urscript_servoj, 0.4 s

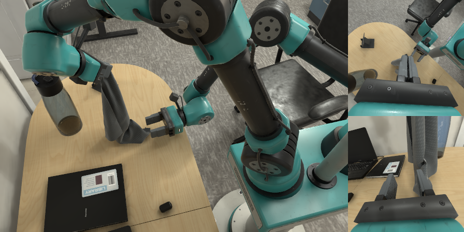R joints -52 79 93 133 63 8, 273 488 100, -11 99 -3, 99 11 0, 48. L joints 54 4 99 32 79 -120, 310 595 356, 42 -59 -69, -82 -58 0, 2. Camera -286 546 862, 60 -15 -78, -24 -97 0
servoj([-0.9064, 1.3796, 1.6299, 2.3173, 1.1056, 0.1409]) # right
rq_move(125) # right
servoj([0.9360, 0.0741, 1.7213, 0.5587, 1.3840, -2.0884]) # left
rq_move(250) # left

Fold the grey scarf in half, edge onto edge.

servoj([-0.9330, 1.3852, 1.6461, 2.3274, 1.0762, 0.1306]) # right
servoj([0.9910, 0.0907, 1.7229, 0.5191, 1.4883, -2.2357]) # left
rq_move(255) # left
